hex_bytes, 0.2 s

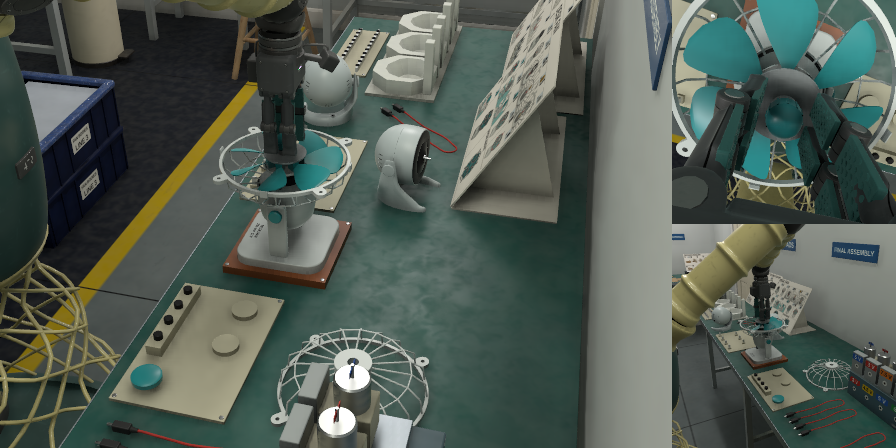R -85 628 1140, 0 100 -1, -22 -1 -98, 38. Base. Camera 844, 0 57 82, 100 1 0

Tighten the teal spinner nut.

8038037FC7FF805505A83800800800
